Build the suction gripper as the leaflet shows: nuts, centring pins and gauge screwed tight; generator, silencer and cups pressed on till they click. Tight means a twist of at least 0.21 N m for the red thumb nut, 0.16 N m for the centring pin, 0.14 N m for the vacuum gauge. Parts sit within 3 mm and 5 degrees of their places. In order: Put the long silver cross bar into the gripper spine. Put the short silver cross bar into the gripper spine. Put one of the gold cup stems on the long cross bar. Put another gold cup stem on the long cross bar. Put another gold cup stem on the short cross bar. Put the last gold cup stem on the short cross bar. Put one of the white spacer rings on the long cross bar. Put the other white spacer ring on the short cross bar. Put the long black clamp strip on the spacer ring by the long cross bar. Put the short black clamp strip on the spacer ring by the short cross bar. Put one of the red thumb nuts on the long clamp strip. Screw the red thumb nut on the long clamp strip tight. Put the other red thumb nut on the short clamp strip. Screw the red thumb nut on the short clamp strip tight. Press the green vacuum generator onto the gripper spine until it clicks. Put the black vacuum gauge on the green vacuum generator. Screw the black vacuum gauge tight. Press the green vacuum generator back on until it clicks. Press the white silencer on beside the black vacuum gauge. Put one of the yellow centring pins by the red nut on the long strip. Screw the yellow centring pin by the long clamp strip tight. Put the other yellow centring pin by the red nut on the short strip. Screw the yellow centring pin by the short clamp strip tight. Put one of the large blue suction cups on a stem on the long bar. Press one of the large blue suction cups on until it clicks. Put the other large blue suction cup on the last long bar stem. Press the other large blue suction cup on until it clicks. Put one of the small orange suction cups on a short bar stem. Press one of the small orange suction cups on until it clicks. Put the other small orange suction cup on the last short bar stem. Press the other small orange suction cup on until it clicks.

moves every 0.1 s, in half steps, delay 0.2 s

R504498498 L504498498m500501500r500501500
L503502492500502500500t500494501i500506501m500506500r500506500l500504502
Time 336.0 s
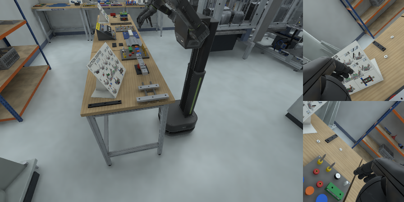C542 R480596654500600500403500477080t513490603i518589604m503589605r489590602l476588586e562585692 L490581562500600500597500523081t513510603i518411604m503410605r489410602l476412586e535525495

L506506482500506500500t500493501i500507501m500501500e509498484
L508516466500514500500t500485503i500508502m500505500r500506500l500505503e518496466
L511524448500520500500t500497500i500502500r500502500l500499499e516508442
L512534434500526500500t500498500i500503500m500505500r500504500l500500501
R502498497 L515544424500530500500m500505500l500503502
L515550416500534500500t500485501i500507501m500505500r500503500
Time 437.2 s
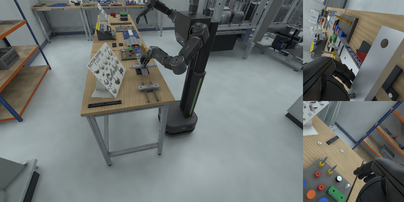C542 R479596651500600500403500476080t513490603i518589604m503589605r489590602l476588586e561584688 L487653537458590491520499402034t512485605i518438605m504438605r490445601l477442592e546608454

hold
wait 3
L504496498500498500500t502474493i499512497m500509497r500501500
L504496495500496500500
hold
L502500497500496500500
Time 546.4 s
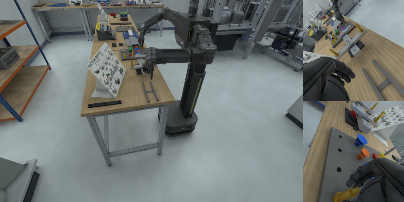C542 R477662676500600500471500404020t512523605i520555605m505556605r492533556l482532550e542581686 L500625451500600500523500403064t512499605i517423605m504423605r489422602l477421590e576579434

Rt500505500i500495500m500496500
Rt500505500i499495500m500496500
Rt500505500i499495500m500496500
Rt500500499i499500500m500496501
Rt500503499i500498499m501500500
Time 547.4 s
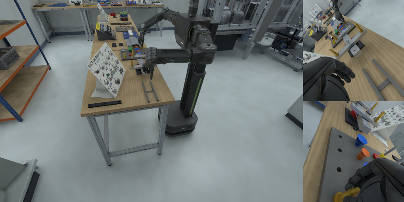C542 R476662676500600500471500404007t512529604i520548605m505549605r492533554l482532549e542581686 L500625451500600500523500403064t512499605i517423605m504423605r489422602l477421590e576579434

Rr500500498
hold
Rr500500498l500500498
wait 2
Rt502509497m499496498r500501498l500501499
hold
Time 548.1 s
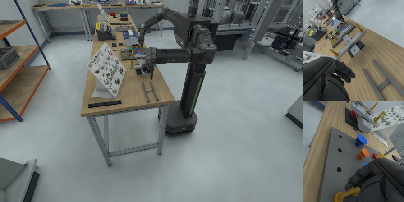C542 R476662676500600500471500404007t512529605i520548605m506550605r492533550l483532545e542581686 L500625451500600500523500403064t512499605i517423605m504423605r489422602l477421590e576579434

hold
hold
R503496500r499501499l500501499
R503492500
R503486500t502510497i499494498
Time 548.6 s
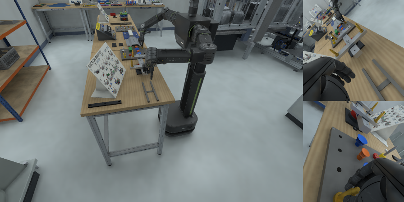C542 R477662676500600500471500404006t512530604i520548606m505549604r492534549l482534544e542581686 L500625451500600500523500403064t512499605i517423605m504423605r489422602l477421590e576579434

R504484498r500501499l500501499
R502482497
R502482497m500496499r500501499
R501486498t501511497i498493498
Rt501512496m500495498
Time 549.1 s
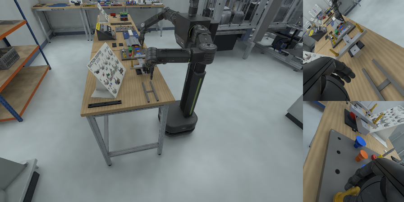C542 R477659676500600500471500404006t513530604i521548606m505549605r492536547l482535543e544580686 L500625451500600500523500403064t512499605i517423605m504423605r489422602l477421590e576579434

Ri498493497
hold
R503498500t502511496
R503494500
R503484492
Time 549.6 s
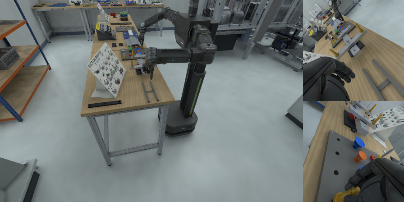C542 R477659676500600500471500404006t512530604i520548605m505549605r491536547l482535543e544580686 L500625451500600500523500403064t512499605i517423605m504423605r489422602l477421590e576579434

R504470485
R504450471
R507434460
R509430444e534484508
R512436431
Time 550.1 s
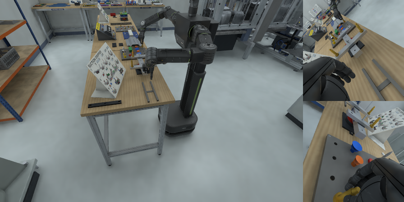C542 R477652672500600500471500404006t512530604i520548605m505549605r491536547l482535543e547577687 L500625451500600500523500403064t512499605i517423605m504423605r489422602l477421590e576579434

R511448416
R512460407
R514468398
R516474392
R520478387
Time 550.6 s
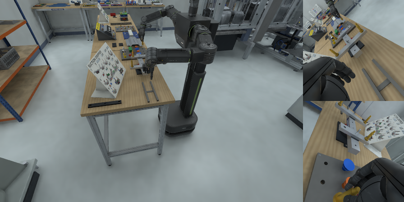C542 R479641654500600501471501404006t512530604i520548605m505549605r491536547l482535543e552575688 L500625451500600500523500403064t512499605i517423605m504423605r489422602l477421590e576579434

R519482384
R518480386
R517480388
R518478389
R520478390
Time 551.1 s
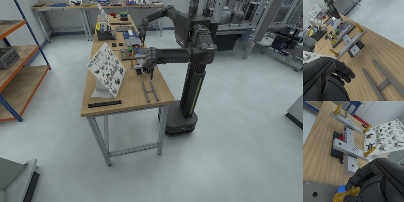C542 R482637630500600501471501404005t512530604i520548605m505549605r491536547l482535543e549575687 L500625451500600500523500403064t512499605i517423605m504423605r489422602l477421590e576579434

R522480391
R520484390
R521490388
R523496390497500500500
R523502402
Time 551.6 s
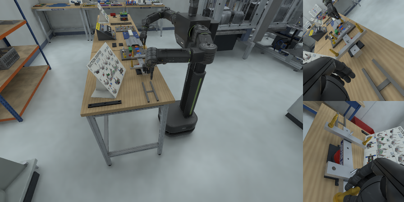C542 R486633606500600501471501404005t513530604i520548605m505549605r491536547l482535543e538580684 L500625451500600500523500403064t512499605i517423605m504423605r489422602l477421590e576579434

R520510420496500502500
R515522446
R511530468e474514485
R508524486
hold
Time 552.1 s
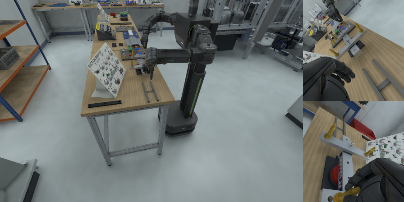C542 R489636589500600499471499404005t513530604i520548605m505549605r491536547l482535543e527587679 L500625451500600500523500403064t512499605i517423605m504423605r489422602l477421590e576579434

hold
R502500501
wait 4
R502500504
hold
hold
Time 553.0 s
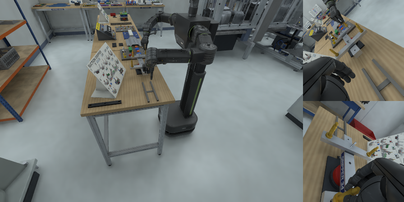C542 R489638589500600499471499404005t513530604i520548605m505549605r491536547l482535543e526587679 L500625451500600500523500403064t512499605i517423605m504423605r489422602l477421590e576580434

hold
R503500500
R503502500
hold
R503504500497500500500
R504504498t500511496i499494498m500494497
hold
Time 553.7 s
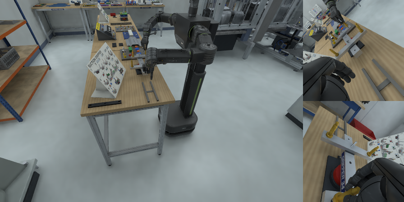C542 R490639589500600499471499404005t513530604i520548605m505549605r491536547l482535543e526587679 L500625451500600500523500403064t512499605i517423605m504423605r489422602l477421590e576580434

R503502500499500502500
hold
hold
hold
hold
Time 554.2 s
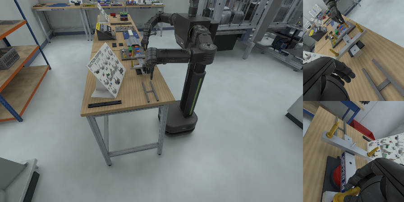C542 R490639588499600497471497404005t512530604i520547605m505549605r491536547l482535543e526587679 L500625451500600500523500403064t512499605i517423605m504423605r489422602l477421590e576580434

R503498502
R504500505498500499500
hold
R503502502
R502504501
R503506500
R503508502
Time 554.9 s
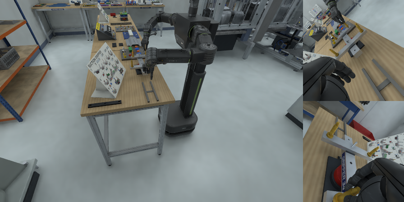C542 R490640589500600497471497404005t512530604i520547605m505549605r491536547l482535543e527587679 L500625451500600500523500403064t512499605i517423605m504423605r489422602l477421590e576580434

R504508501
R503508502t502511497
R502508501
R500506500
R500506500
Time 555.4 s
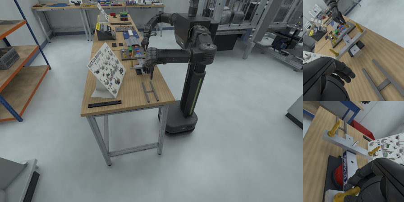C542 R490642589500600497471497404005t512530604i520547605m505549605r491536547l482535543e527588679 L500625451500600500523500403064t512499605i517423605m504423605r489422602l477421590e576580434

hold
hold
hold
Rt501508497i499496499m500495498
Rt500503499i500499499m500498499
Rt500499500i500501500m500501500
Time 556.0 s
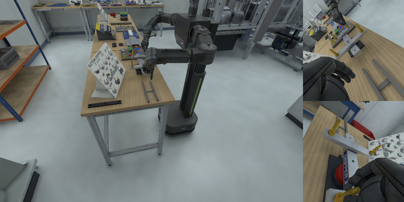C542 R490643589500600497471497404005t513530605i521547605m505549605r491536547l482535543e527588679 L500625451500600500523500403064t512499605i517423605m504423605r489422602l477421590e576580434

Rt500499500m500502500
Rt500498500i500502500m500502500
Rt500498500i500503500m500502500
Rt500494500i500507500m500506500r500499501l500499501
Rt500490500i500512500m500511500r500498503
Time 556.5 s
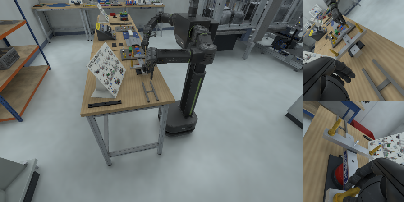C542 R490643589500600497471497404011t512527605i521550605m505552605r491536547l482535543e526588679 L500625451500600500523500403064t512499605i517423605m504423605r489422602l477421590e576580434

Rt500486500i499515500m500515500r500499505l500498504
Rm501510500r500499504
Rl501498503
Rr500500502l501500504
Rr500500502
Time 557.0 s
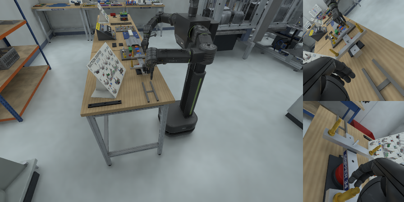C542 R490643589500600497471497404040t512513605i520566605m505566605r492534552l482533547e526588679 L500625451500600500523500403064t512499605i517423605m504423605r489422602l477421590e576580434

hold
Rr500500502l500500501
hold
hold
Rr500500501
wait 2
R502486501
R502468501503500500500
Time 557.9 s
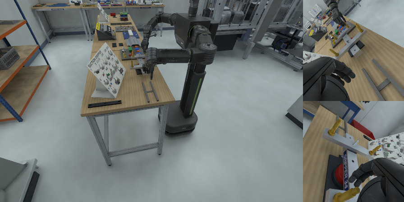C542 R490643589500600497471497404042t512512605i520566605m506566605r492534555l482533550e526588679 L500625451500600500523500403064t512499605i517423605m504423605r489422602l477421590e576580434

R502448501
R500436503506502499500
R492442511504504501500
R476458525503510500500
R452476547501518498500
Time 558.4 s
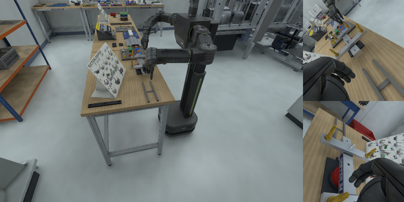C542 R489633589500600499471499404042t512512605i520566605m506566605r492534555l482533550e526586679 L500625451500600500523500403064t512499605i517423605m504423605r489422602l477421590e576580434

R429486564500526500500
R411490568500532500500
R403492560500534500500
R406492532500534500500
R411496506502532501500
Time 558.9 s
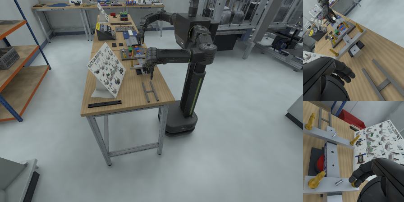C542 R474629601501600500453500412042t512512605i520566605m506566605r492534555l482533550e529584681 L500625451500600500523500403064t512499605i517423605m504423605r489422602l477421590e576580434

R414498485502532501500
R414502475500530503500
R416504469500528503500
R424506468500524503500
R439506472500520503500e451508458
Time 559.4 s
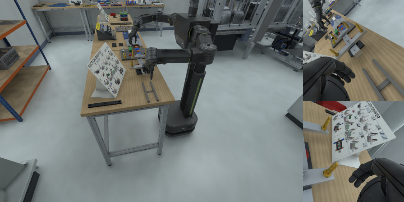C542 R455629599501600500435500424042t512512605i520566605m506566605r492534555l482533550e518587674 L500625451500600500523500403064t512499605i517423605m504423605r489422602l477421590e576580434

R454504478500516503500
R474502485
hold
hold
hold
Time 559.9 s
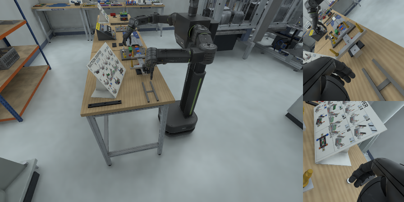C542 R445630595501600500427500432042t512512605i520566605m506566605r492534555l482533550e511589668 L500625451500600500523500403064t512499605i517423605m504423605r489422602l477421590e576579434

R502498501
B501500500
B507497500
B518492500
B530487500
B540483500
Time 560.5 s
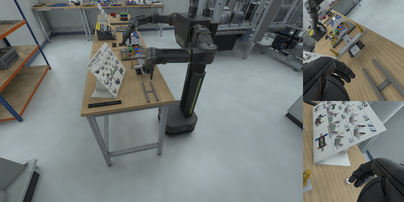C542 R444629595500600500427500432042t512512605i520566605m506566605r492534555l482533550e507589668 L499625451499600500523500403064t512499605i517423605m504423605r489422602l477421590e573579434

B546480499
B549479499
B546480500
B540483500
B530487500
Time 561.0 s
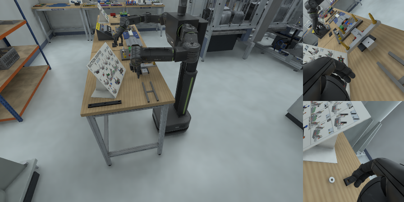C542 R419631599500600500427500432042t512512605i520566605m506566605r492534555l482533550e483589672 L473625455500600500523500403064t512499605i517423605m504423605r489422602l477421590e548579438

B518493500
hold
hold
hold
hold
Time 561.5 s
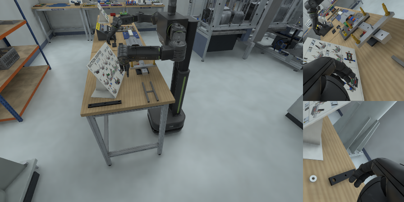C542 R407630601500600500427500432042t512512605i520566605m506566605r492534555l482533550e474589674 L462625457500600499523500403064t512499605i517423605m504423605r489422602l477421590e540579439

hold
hold
hold
hold
hold
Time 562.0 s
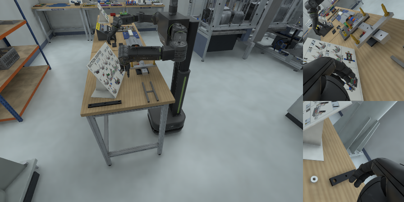C542 R407630601500600500427500432042t512512605i520566605m506566605r492534555l482533550e474589674 L462625457500600500523500403064t512499605i517423605m504423605r489422602l477421590e539579440

hold
hold
hold
hold
Rt500498500i499503501m499497499
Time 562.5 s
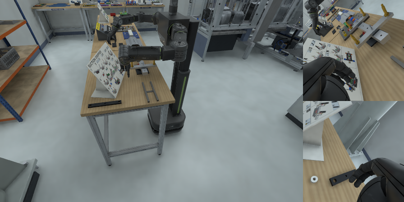C542 R408630601500600500427500432042t512512605i520566605m506566605r492534555l482533550e474589674 L463625457500600500523500403064t512499605i517423605m504423605r489422602l477421590e539579440

Rt501492501i498510501m499484491
Rt500484500i495517500m499473475
Rt500480499i495518498m500475467
Rt500485498i495513498m501486468
Rm501495483
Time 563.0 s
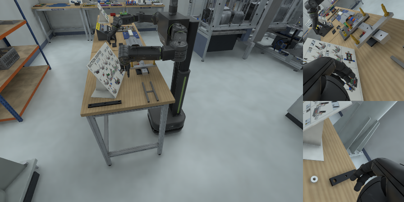C542 R408630601500600500427500432048t512502605i517580606m504545589r492534555l482533550e474589674 L463625457500600500523500403064t512499605i517423605m504423605r489422602l477421590e539579440

hold
Rm500500496
Rt500501501i499498501
R502506497500498500500t500507501i500493499
R501516488500494500500t500510498i500488493
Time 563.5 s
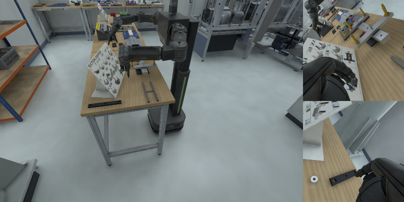C542 R408630601500600500427500432059t512490603i513587604m505536564r492534555l482533550e474589674 L463625457500600500523500403064t512499605i517423605m504423605r489422602l477421590e539579440

R501530478500490500500t500512494i500488489
R498540469500486500500i500489488
R497552460500482500500i501490492
R496560452499480502500i500497496
R496568449499478502500t499496491i500498499
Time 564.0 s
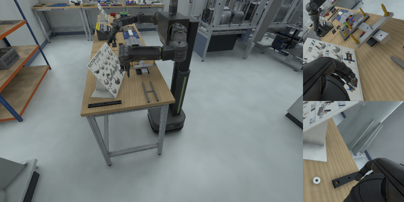C542 R408635597500600500431500427031t517509603i513570594m505537562r492534555l482533550e471592670 L463625457500600500523500403064t512499605i517423605m504423605r489422602l477421590e539579440

R496570449499478502500t499500488i500497500
R497570450500478500500t500507491
R496566449500478500500t500503498i500499500
R499560452499480502500t500503500i501496499m500500499r500500499l500500499
R498554456499482502500t500502498i500499500m500500501r500499500l500500501
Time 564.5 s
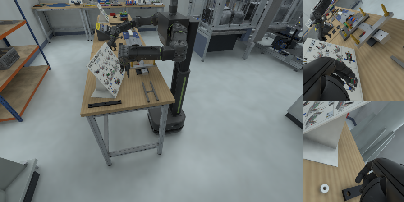C542 R406650586501600500444500417028t513510593i513564592m505537562r492534555l482533550e465599661 L463625457500600500523500403064t512499605i517423605m504423605r489422602l477421590e539579440

R501544466499486502500t500502497m500500501r500500501
R501532476499490502500i500501500m500500501r500500501l500500501
R501518486t501503499i500501500
Rt500503499i500498499m500500499r500500499l500500499
R500500500502498501500t500502500i500501500
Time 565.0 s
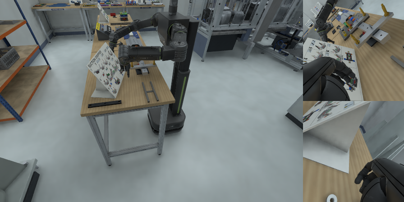C542 R405661578500600499454500411025t513512591i514563591m505537563r492534556l482533551e463605654 L463625457500600500523500403064t512499605i517423605m504423605r489422602l477421590e539579440

Rt500501500i500499500
Ri500501501
Rm500500501
Ri500501500
hold
hold
